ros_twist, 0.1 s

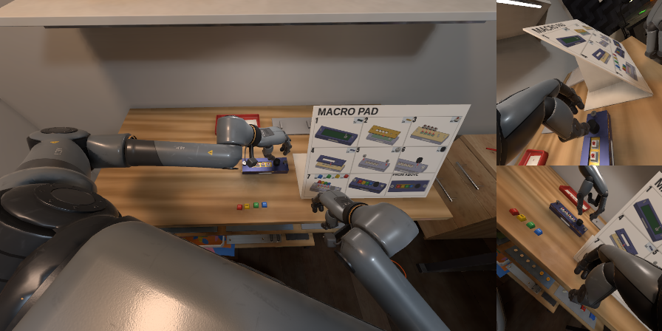R 370 -101 53, -5 -3 -100, 85 52 -5, 31, tips 17 23 123, 26 71 125, 6 71 125, -13 40 67. L 521 80 80, 18 -20 -96, -73 63 -26, 28, tips 17 -25 123, 26 -69 125, 6 -69 125, -13 -40 67. Head 22 56. Camera 116 27 597, 52 21 -83, 37 -93 0

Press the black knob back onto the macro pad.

right_twist: {linear: {x: 0.000, y: 0.000, z: 0.000}, angular: {x: 0.00, y: 0.00, z: 0.00}}
right_gripper: {position: 0.031}
right_thumb: {thumb_x: 0.000, thumb_y: 0.000, thumb_z: 0.000}
right_index: {index_x: 0.000, index_y: 0.000, index_z: 0.000}
right_middle: {middle_x: 0.000, middle_y: 0.000, middle_z: 0.000}
right_ring: {ring_x: 0.000, ring_y: 0.000, ring_z: 0.000}
left_twist: {linear: {x: 0.001, y: 0.004, z: 0.010}, angular: {x: -0.20, y: -0.22, z: -0.59}}
left_gripper: {position: 0.028}
left_thumb: {thumb_x: 0.000, thumb_y: 0.000, thumb_z: 0.000}
left_index: {index_x: 0.000, index_y: 0.000, index_z: 0.000}
left_middle: {middle_x: 0.000, middle_y: 0.000, middle_z: 0.000}
left_ring: {ring_x: 0.000, ring_y: 0.000, ring_z: 0.000}
head: {pan: 0.00, tilt: 0.00}
